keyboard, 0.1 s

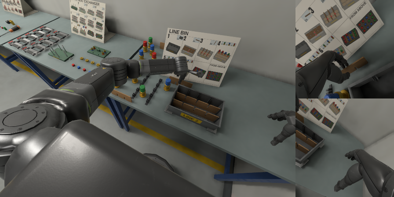R 493 450 159, 0 100 0, 46 0 89, 96, tips 15 -12 123, 21 106 124, 4 106 125, -13 107 122, -28 104 102. L 214 571 526, 0 100 0, -46 0 -89, 18, tips 15 -30 125, 24 -64 126, 7 -64 125, -10 -40 66, -21 -39 59. Base. Head 28 56. Camera 1475, 0 83 56, 100 0 0

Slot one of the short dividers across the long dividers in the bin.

L> f1
